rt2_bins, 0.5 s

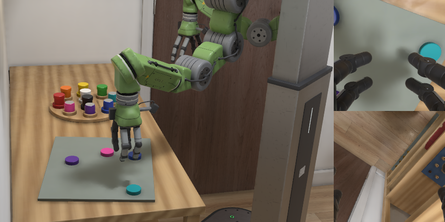R 410 -96 140, 0 0 -100, 0 100 0, 126, tips 18 -74 147, 18 74 147, -18 74 147, -18 -74 147. L 98 645 95, 1 -1 -100, -84 54 -1, 44, tips 19 30 146, 18 -29 146, -18 -30 146, -18 30 146. Base. Camera -798 1706 802, 54 -75 -39, -80 -60 5

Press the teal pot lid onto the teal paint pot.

0 128 128 128 128 128 128 0 128 128 128 128 128 128 128 128 128 128 128 128 80 159 101 128 129 136 167 128 128 128 128 128 129 128 128 128 128 128 128 128 128 128
